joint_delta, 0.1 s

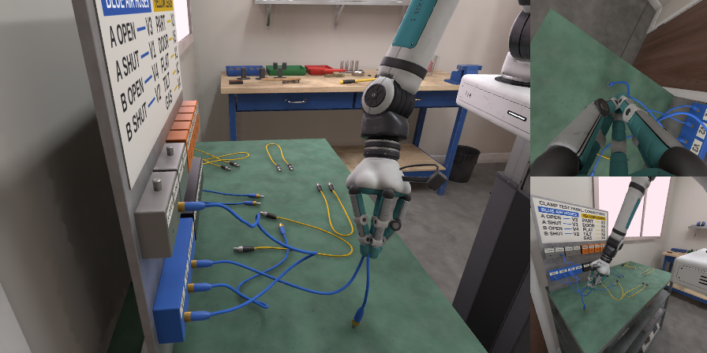R joints -27 38 119 -94 -22 141, 484 328 157, 12 49 -86, 97 -26 -1, 0, tips 0 -6 149, 9 -4 152, 6 6 151, -3 4 150, -8 -3 151. Torso joints 850. Base. Camera 662 797 520, 0 -90 -45, -100 -1 1

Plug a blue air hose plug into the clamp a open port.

R518523489460499494557t500532475i453516460m470462461r526463463l547516461 B500500500
